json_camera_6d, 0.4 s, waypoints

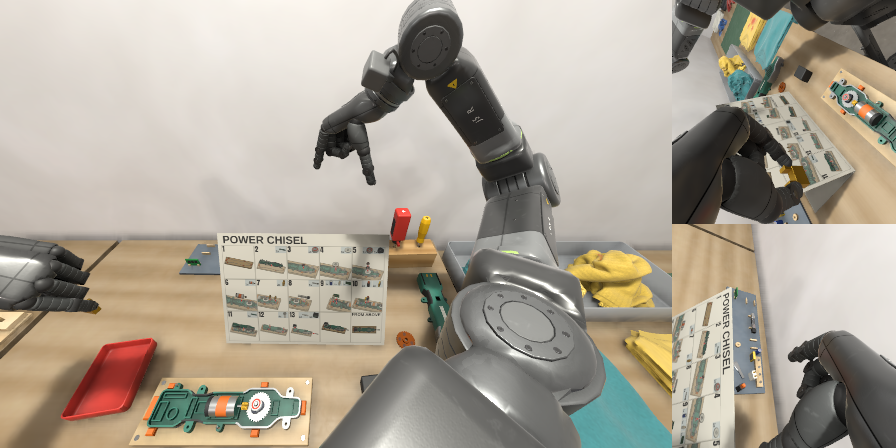R 12 -100 429, 0 77 64, -85 -34 40, 72, tips 15 -12 123, 15 106 124, 6 43 74, -10 40 66, -21 39 60. L -371 113 328, 2 51 86, -99 -13 10, 7, tips 16 -32 124, 16 -63 125, 7 -45 63, -10 -43 56, -22 -41 51. Base. Head -43 40. Camera 640, 0 -76 -64
{"right": {"position": [0.012, -0.100, 0.429], "rotation": [-0.528, 0.543, -0.653, -0.849, -0.339, 0.405], "gripper": 0.072, "thumb": [0.015, -0.012, 0.123], "index": [0.015, 0.106, 0.124], "middle": [0.006, 0.043, 0.074], "ring": [-0.010, 0.040, 0.066], "little": [-0.021, 0.039, 0.060]}, "left": {"position": [-0.371, 0.113, 0.328], "rotation": [-0.163, 0.849, -0.502, -0.986, -0.130, 0.100], "gripper": 0.007, "thumb": [0.016, -0.032, 0.124], "index": [0.016, -0.063, 0.125], "middle": [0.007, -0.045, 0.063], "ring": [-0.010, -0.043, 0.056], "little": [-0.022, -0.041, 0.051]}, "base": [0.000, 0.000, 0.000], "head": [-0.752, 0.699]}

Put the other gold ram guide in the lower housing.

{"right": {"position": [0.037, -0.098, 0.492], "rotation": [-0.653, 0.555, -0.515, -0.754, -0.411, 0.513], "gripper": 0.047, "thumb": [0.015, 0.006, 0.124], "index": [0.015, 0.087, 0.125], "middle": [0.006, 0.043, 0.075], "ring": [-0.010, 0.040, 0.066], "little": [-0.022, 0.039, 0.060]}, "left": {"position": [-0.372, 0.113, 0.328], "rotation": [-0.163, 0.849, -0.503, -0.986, -0.130, 0.100], "gripper": 0.000, "thumb": [0.017, -0.044, 0.121], "index": [0.017, -0.050, 0.121], "middle": [0.006, -0.044, 0.063], "ring": [-0.010, -0.043, 0.056], "little": [-0.021, -0.041, 0.051]}, "base": [0.000, 0.000, 0.000], "head": [-0.751, 0.699]}
